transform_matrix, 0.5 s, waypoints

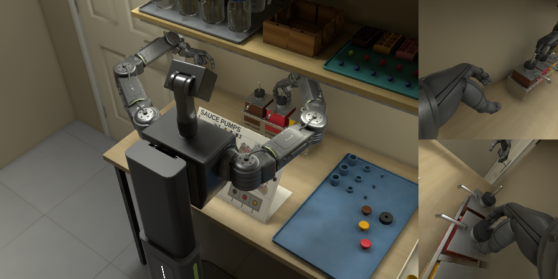R 626 -6 197, 0 0 -100, 24 97 0, 54, tips 13 6 104, 20 73 105, 6 73 105, -8 34 55, -18 33 50. L 580 359 243, -16 -62 -76, -97 26 0, 49, tips 13 -8 104, 20 -70 106, 5 -70 106, -8 -34 55, -18 -33 50. Base. Camera -767 -805 1391, 56 50 -66, 62 -78 -6
right matrix: -0.971 0.240 -0.004 0.626 0.240 0.971 0.002 -0.006 0.005 0.000 -1.000 0.197; gripper: 0.054; thumb: 0.013 0.006 0.104; index: 0.020 0.073 0.105; middle: 0.006 0.073 0.105; ring: -0.008 0.034 0.055; little: -0.018 0.033 0.050
left matrix: -0.198 -0.967 -0.161 0.580 -0.739 0.255 -0.624 0.359 0.644 -0.004 -0.765 0.243; gripper: 0.049; thumb: 0.013 -0.008 0.104; index: 0.020 -0.070 0.106; middle: 0.005 -0.070 0.106; ring: -0.008 -0.034 0.055; little: -0.018 -0.033 0.050
base: 0.000 0.000 0.000

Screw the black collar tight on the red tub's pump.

right matrix: -0.971 0.240 -0.005 0.626 0.240 0.971 0.001 -0.007 0.005 0.000 -1.000 0.196; gripper: 0.043; thumb: 0.013 0.013 0.105; index: 0.020 0.066 0.105; middle: 0.006 0.067 0.105; little: -0.018 0.033 0.049
left matrix: -0.198 -0.967 -0.161 0.580 -0.740 0.255 -0.623 0.359 0.643 -0.004 -0.766 0.243; thumb: 0.013 -0.008 0.105; middle: 0.005 -0.070 0.105; little: -0.018 -0.032 0.050
